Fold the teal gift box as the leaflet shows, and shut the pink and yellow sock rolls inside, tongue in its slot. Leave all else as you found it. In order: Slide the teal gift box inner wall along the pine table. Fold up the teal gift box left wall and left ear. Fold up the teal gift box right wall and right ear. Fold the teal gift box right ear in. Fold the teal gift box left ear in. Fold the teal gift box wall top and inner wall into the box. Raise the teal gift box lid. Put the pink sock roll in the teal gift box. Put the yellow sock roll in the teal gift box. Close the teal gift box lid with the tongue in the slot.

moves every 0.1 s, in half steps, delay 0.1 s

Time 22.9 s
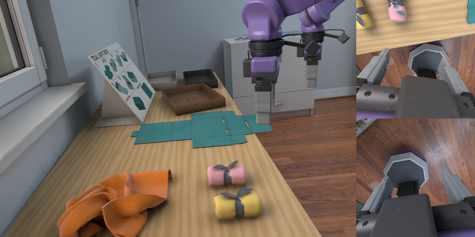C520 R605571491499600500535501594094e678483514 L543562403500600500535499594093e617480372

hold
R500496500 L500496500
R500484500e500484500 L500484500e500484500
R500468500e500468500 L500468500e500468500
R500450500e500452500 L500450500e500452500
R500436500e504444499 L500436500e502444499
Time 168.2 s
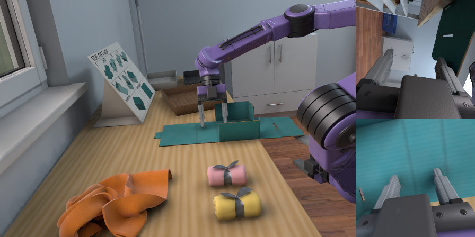C520 R520596477499592461400500504065e601523512 L582614459471499596499400499081e561551366

hold
hold
L500488500
L500476500
L500466500
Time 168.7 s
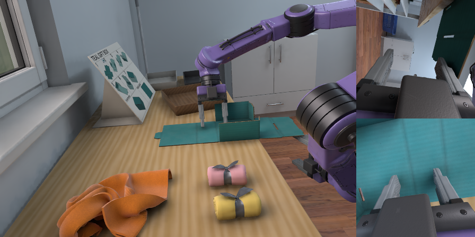C520 R520596477499592461400500504065e601523512 L582613459471499596499400499081e560550366

L499466498
L499466498499498498500
L499466498501498496500
L496464501500496494500
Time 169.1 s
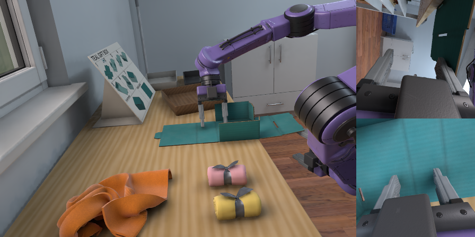C520 R520596477499592461400500504065e601523512 L582609459470500596499400499080e559547365

L494462502500494494500
L492464502498492494500e497484482
L490464503498492494500
R500512500 L488466503498490494500
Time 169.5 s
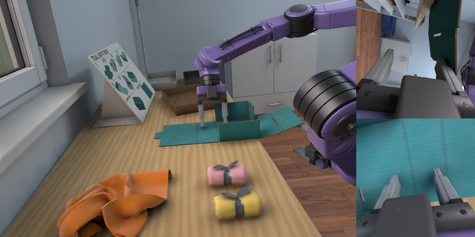C520 R520596477499592461400501504065e601523512 L582603459468501595496400499080e558544363

L487466504500490494500
L485468504500488494500
L480468504501486496500
L476470505499486496500
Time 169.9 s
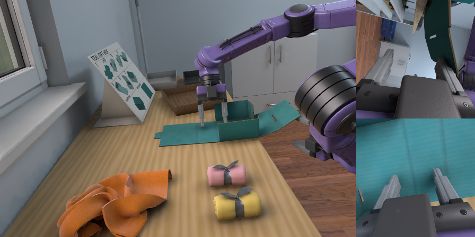C520 R520595477499592461400501504065e601523512 L580597459462503592492400499080e558541360

L476472503498484494500
L474472503498484494500
L473474506498484492500
L470476504498484494500
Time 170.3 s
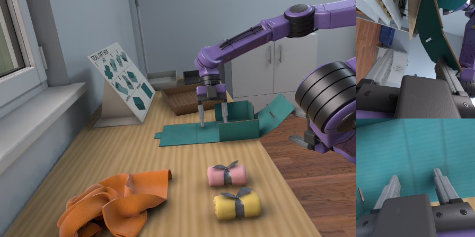C520 R520596477499592461400501504065e601523512 L576592460454504589489401499080e557540359

L468478505498482494500
L466480504496482495500
L465482502496482495500
L465482502496482493500
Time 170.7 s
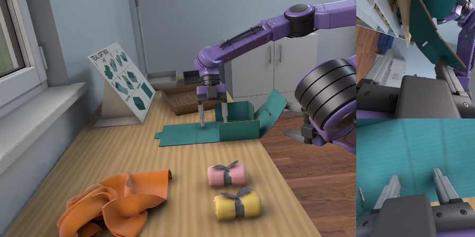C520 R520596477499592461400500504065e601523512 L572589460447506585487401499081e557539359

L465482502496482493500
L466482504496482493500
L466484504498484494500
L476488503499488496500
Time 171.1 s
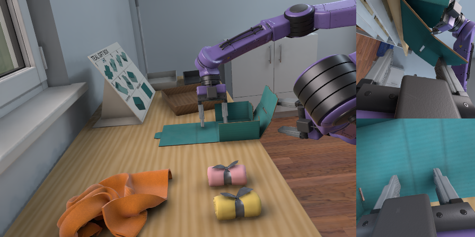C520 R520596477499592461400500505065e601523512 L566585460438511578483401500080e556537360

hold
hold
L496500501
hold
